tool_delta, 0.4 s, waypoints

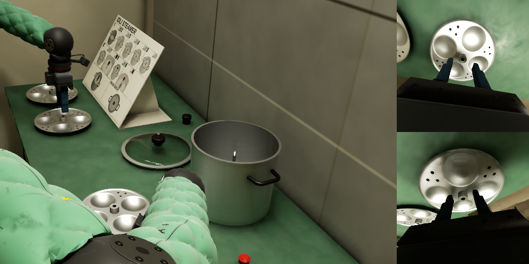R -75 675 696, -37 93 4, -11 0 -99, 46. L -388 638 1352, 0 100 0, 48 0 -88, 46. Base. Camera 1485, 3 46 89, 100 -7 0

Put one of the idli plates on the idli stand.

R501499502 L500500500500500500500 B500500500
